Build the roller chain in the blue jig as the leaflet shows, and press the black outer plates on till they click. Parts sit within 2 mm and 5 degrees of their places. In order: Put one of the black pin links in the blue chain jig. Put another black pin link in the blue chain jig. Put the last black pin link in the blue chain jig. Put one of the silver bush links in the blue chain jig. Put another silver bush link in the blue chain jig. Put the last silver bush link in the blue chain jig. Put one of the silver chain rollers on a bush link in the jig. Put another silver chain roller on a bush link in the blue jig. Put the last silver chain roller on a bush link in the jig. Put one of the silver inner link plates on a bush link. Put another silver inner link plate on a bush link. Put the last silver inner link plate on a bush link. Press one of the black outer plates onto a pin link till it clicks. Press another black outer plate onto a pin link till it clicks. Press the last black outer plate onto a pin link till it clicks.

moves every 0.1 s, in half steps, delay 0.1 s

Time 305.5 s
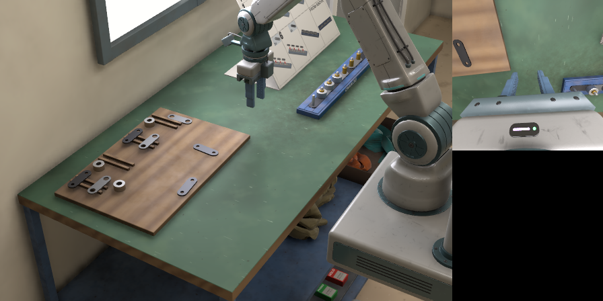C536 R511749646500600499554501584041e558637595

R415500429
R414500430
R414500430
R414500430
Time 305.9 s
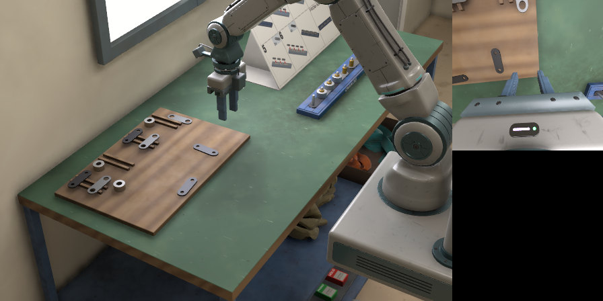C536 R496749633500600499554501584041e552638590

R415502429
R414500430
R417500430
R414500430e454528464
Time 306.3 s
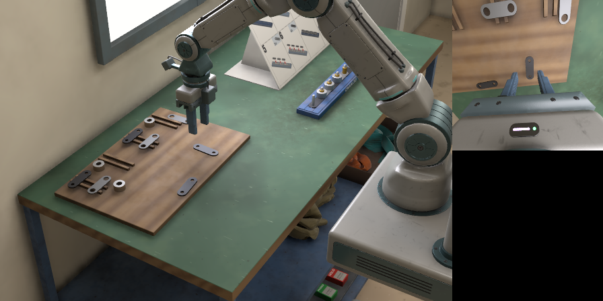C536 R475749616501600498554501584041e541644582

R414500430
R415502429
R415504429
R414508430
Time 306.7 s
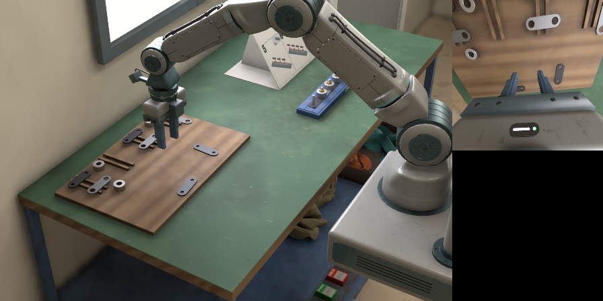C536 R457749600501600498554501584041e531652575

R414520430
R417530430
R425534436
R438532446
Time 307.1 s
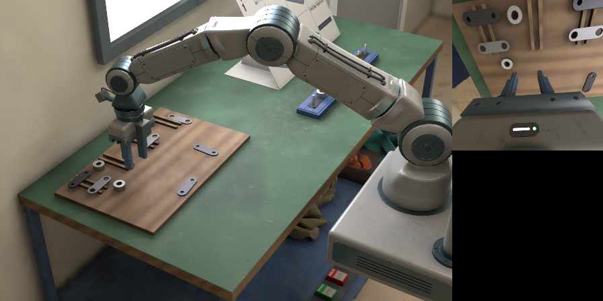C536 R442754587501600498554501584041e523662570

R458524465
R476514481
hold
R497500497
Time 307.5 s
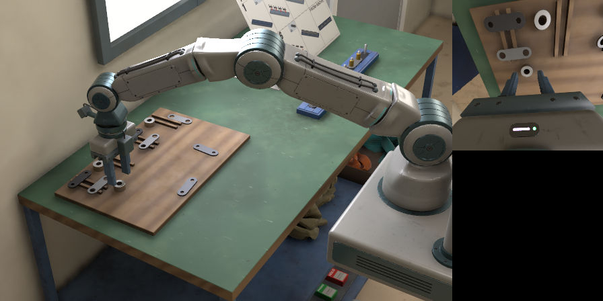C536 R434758581501600498554501584041e516673567

hold
hold
R501508501
R501514501
R500522500501500501500
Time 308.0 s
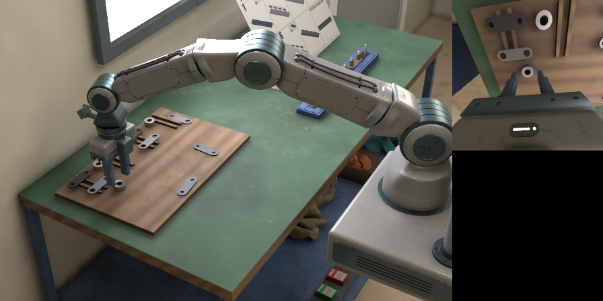C536 R434760581501600498554502584041e516674567

R500524500
R500520500
R499514501
R499510501
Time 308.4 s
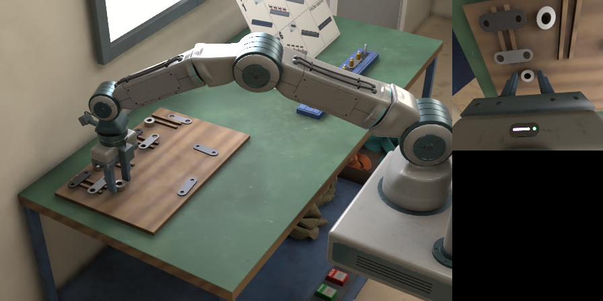C536 R434764581500600498554501584041e515675567

hold
hold
R500500500500498500476
hold
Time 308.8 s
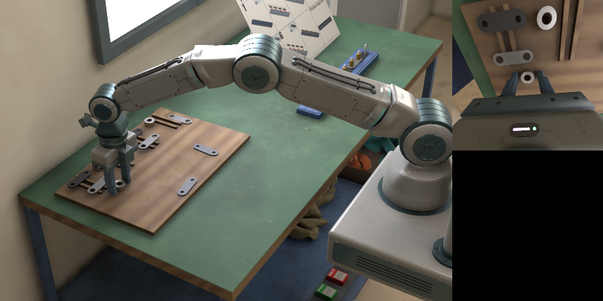C536 R433765581500600498554501584033e515676567

hold
hold
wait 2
R501492499
R503482500
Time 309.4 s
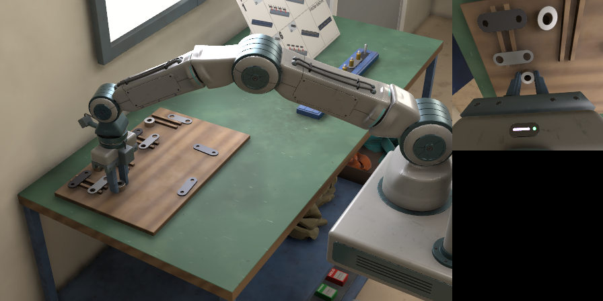C536 R433765581500600498553501585027e515676567

R506464506
R514448514
R535438531
R555438547
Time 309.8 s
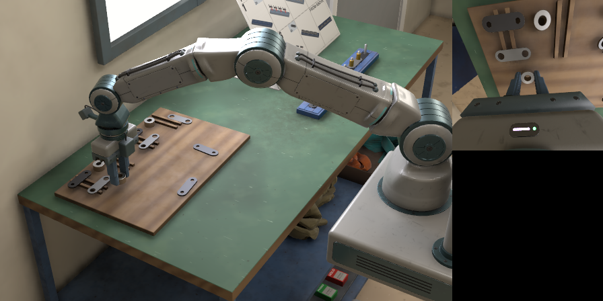C536 R435758582500600498553501585027e517671567

R572454561500502500500
R580474570
R584490574
R584496574
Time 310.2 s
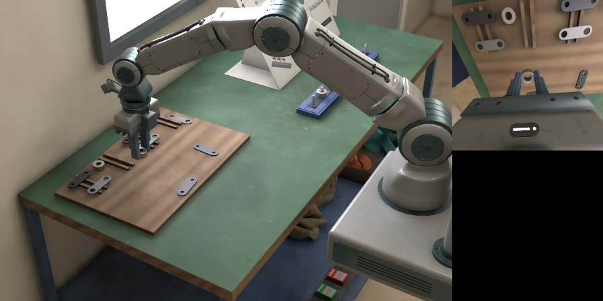C536 R451748596499600499554501584027e530653574

R586500573
R585500571
R585498571
R583498573
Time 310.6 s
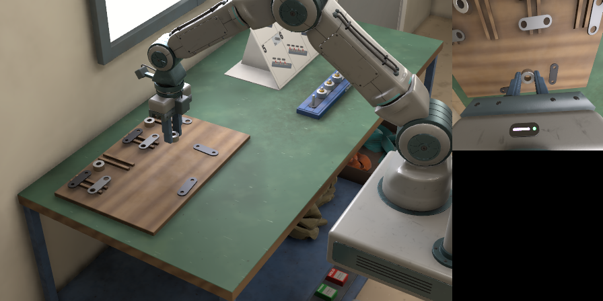C536 R467748609499600499554501584027e537646579

R584498574
R586500573
R585500571
R585498571
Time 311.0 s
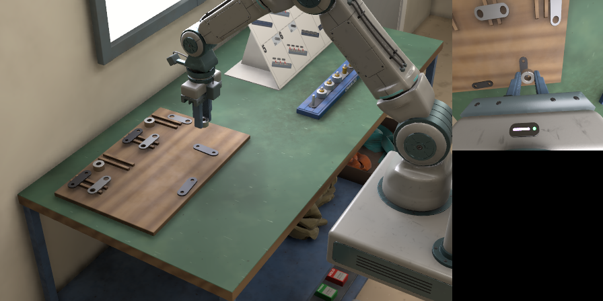C536 R484748625499600499554501584027e546641585

R583498573
R585500571
R585500571
R583498573
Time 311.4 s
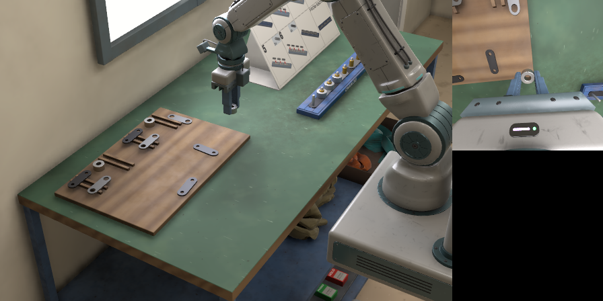C536 R504748642499600499553501584027e556637594

R585500571
R585500571e526502528
R585500571e525504529
R582498571
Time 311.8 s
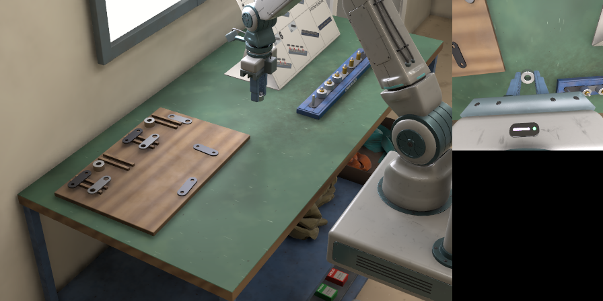C536 R522748658499600499553501584027e563637600

R583500573
R585500571
R585500571501500499500
R585498571
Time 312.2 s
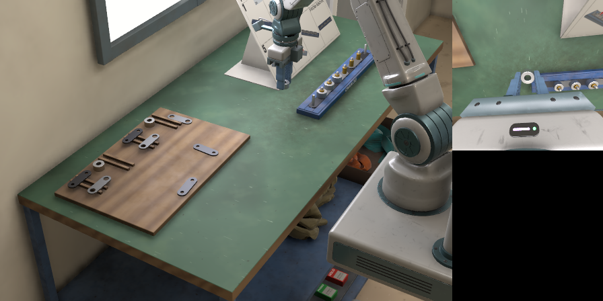C536 R540748673499600499554501584027e570639609

R585500571
R583500573
R583500573
R583500573
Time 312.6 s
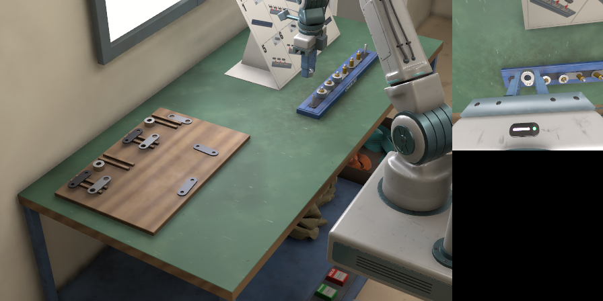C536 R558748689499600500553501584027e576643618

R583502570
R582506568
R573514563
R562518554
